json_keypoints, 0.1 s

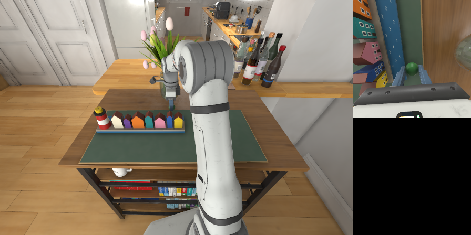R 622 -11 69, 0 0 -100, 97 -26 0, 34. Base. Head -15 42. Camera 4 128 553, 72 -19 -67, -26 -97 0
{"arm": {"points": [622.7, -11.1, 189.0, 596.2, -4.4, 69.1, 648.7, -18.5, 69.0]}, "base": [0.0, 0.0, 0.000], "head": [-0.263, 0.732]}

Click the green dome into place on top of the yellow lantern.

{"arm": {"points": [620.1, 40.0, 210.8, 598.4, 45.8, 90.8, 641.4, 34.3, 90.7]}, "base": [0.1, 0.0, 0.000]}
